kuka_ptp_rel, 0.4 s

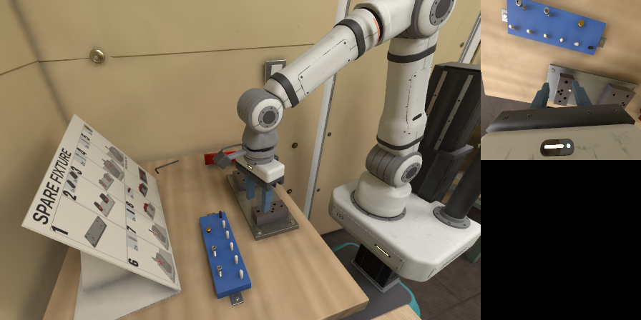R joints 5 10 111 0 60 -14, 502 -40 98, 0 0 -100, 16 -99 0, 46. Torso joints 399. Camera 722 318 473, -38 -76 -53, -89 46 -2

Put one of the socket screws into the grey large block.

PTP_REL {A1 -2.88, A2 10.78, A3 -15.34, A4 -0.04, A5 4.85, A6 -31.72}
GRIP(21.0)
